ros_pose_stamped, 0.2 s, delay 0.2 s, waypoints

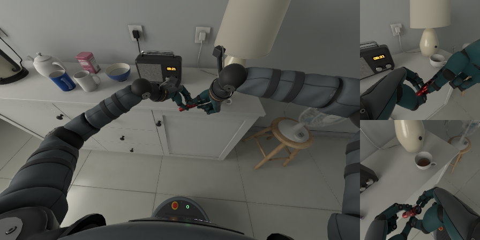R 488 -30 115, 20 70 -69, 44 -69 -57, 35, tips 15 22 124, 24 72 125, 7 72 125, -10 40 66, -21 39 60. L 503 5 90, -5 -54 -84, -98 21 -8, 16, tips 16 -31 124, 24 -62 126, 5 -62 125, -10 -43 56, -22 -41 51. Camera 130 7 468, 61 5 -79, 8 -100 0
right_pose: {position: {x: 0.4878, y: -0.0304, z: 0.1146}, orientation: {x: -0.903, y: -0.172, z: -0.177, w: 0.352}}
right_gripper: {position: 0.0349}
right_thumb: {thumb_x: 0.0149, thumb_y: 0.0219, thumb_z: 0.1243}
right_index: {index_x: 0.0235, index_y: 0.0718, index_z: 0.1253}
right_middle: {middle_x: 0.0066, middle_y: 0.0716, middle_z: 0.1252}
right_ring: {ring_x: -0.0102, ring_y: 0.0403, ring_z: 0.0660}
right_little: {little_x: -0.0213, little_y: 0.0389, little_z: 0.0595}
left_pose: {position: {x: 0.5028, y: 0.0045, z: 0.0896}, orientation: {x: 0.595, y: -0.752, z: 0.206, w: 0.197}}
left_gripper: {position: 0.0158}
left_thumb: {thumb_x: 0.0157, thumb_y: -0.0310, thumb_z: 0.1241}
left_index: {index_x: 0.0242, index_y: -0.0619, index_z: 0.1256}
left_middle: {middle_x: 0.0055, middle_y: -0.0616, middle_z: 0.1255}
left_ring: {ring_x: -0.0098, ring_y: -0.0434, ring_z: 0.0557}
left_little: {little_x: -0.0217, little_y: -0.0413, little_z: 0.0508}

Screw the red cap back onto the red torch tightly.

right_pose: {position: {x: 0.4893, y: -0.0322, z: 0.1135}, orientation: {x: -0.775, y: -0.495, z: -0.293, w: 0.261}}
right_gripper: {position: 0.0297}
right_thumb: {thumb_x: 0.0149, thumb_y: 0.0249, thumb_z: 0.1243}
right_index: {index_x: 0.0235, index_y: 0.0698, index_z: 0.1253}
right_middle: {middle_x: 0.0066, middle_y: 0.0696, middle_z: 0.1252}
right_ring: {ring_x: -0.0102, ring_y: 0.0405, ring_z: 0.0654}
right_little: {little_x: -0.0210, little_y: 0.0389, little_z: 0.0596}
left_pose: {position: {x: 0.5033, y: 0.0015, z: 0.0873}, orientation: {x: 0.527, y: -0.795, z: 0.082, w: 0.290}}
left_gripper: {position: 0.0012}
left_thumb: {thumb_x: 0.0178, thumb_y: -0.0526, thumb_z: 0.1164}
left_index: {index_x: 0.0216, index_y: -0.0501, index_z: 0.1215}
left_middle: {middle_x: 0.0052, middle_y: -0.0525, middle_z: 0.1219}
left_ring: {ring_x: -0.0099, ring_y: -0.0436, ring_z: 0.0555}
left_little: {little_x: -0.0214, little_y: -0.0413, little_z: 0.0508}
